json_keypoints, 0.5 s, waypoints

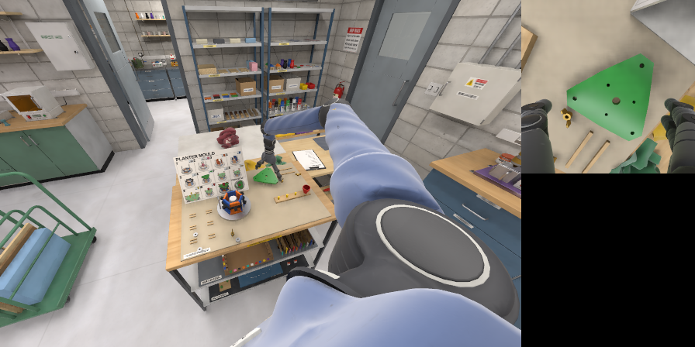R 793 -734 933, 0 0 -100, 99 11 0, 152, tips 0 -103 170, 15 102 172, -15 101 172. Base. Camera 121 -67 1742, 57 -50 -65, -66 -75 0
{"arm": {"points": [792.9, -733.4, 1053.5, 707.5, -743.5, 933.4, 878.7, -723.9, 933.6], "thumb": [0.0, -103.2, 169.9], "index": [15.2, 101.6, 171.7], "middle": [-15.2, 101.2, 171.5]}, "base": [0.0, 0.0, 0.000]}

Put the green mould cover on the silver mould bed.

{"arm": {"points": [792.5, -731.4, 1021.9, 707.2, -741.5, 901.7, 878.3, -721.9, 902.1], "thumb": [0.0, -103.2, 169.8], "index": [15.2, 101.0, 171.5], "middle": [-15.2, 101.6, 171.3]}}
